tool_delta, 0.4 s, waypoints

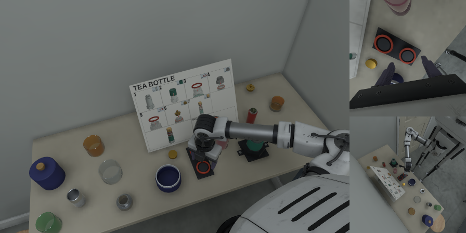R 58 877 458, 0 100 0, 85 0 -52, 71. Base. Camera 951, -5 79 61, 100 6 0

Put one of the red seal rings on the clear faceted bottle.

R502502545500500499500 B500500500
